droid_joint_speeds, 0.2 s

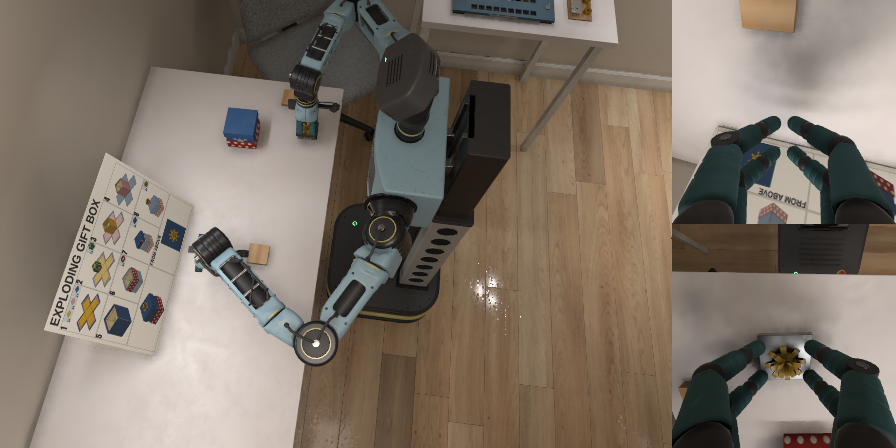R joints 78 64 -86 140 81 -89 -16, 319 -182 821, 0 0 -100, -3 100 0, 40, tips 19 -27 131, 19 29 131, -19 29 131, -19 -26 131. L joints 71 68 -68 109 82 -76 -44, 514 268 872, 30 -19 -94, -7 97 -22, 6, tips 19 11 131, 19 -11 131, -19 -12 131, -19 11 131. Torso joints 591. Base. Camera 160 630 2118, 3 -37 -93, -99 -13 2

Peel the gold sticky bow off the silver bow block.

[0.01, -0.01, 0.01, -0.01, 0.02, -0.01, -0.01, 0.78, 0.000, -0.022, 0.007, 0.000, 0.033, 0.003, 0.000, 0.028, 0.004, 0.000, -0.042, 0.007, 0.00, 0.00, 0.00, 0.00, 0.00, 0.00, 0.00, 0.95, 0.000, 0.000, 0.000, 0.000, 0.000, 0.000, 0.000, 0.000, 0.000, 0.000, 0.000, 0.000, 0.000, 0.000, 0.000, 0.00]
